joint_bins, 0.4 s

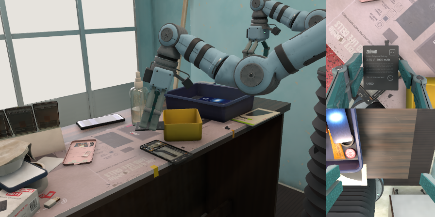R joints 70 0 45 0 -115 0, 553 -212 936, 0 0 -100, 0 -100 0, 120. L joints 47 17 69 -2 -104 35, 527 395 858, 17 27 -95, 73 -68 -6, 61. Torso joints 298. Camera -60 879 1120, 71 -65 -29, -68 -73 -4

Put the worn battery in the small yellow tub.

128 128 128 128 128 128 255 135 82 127 89 120 144 112 128
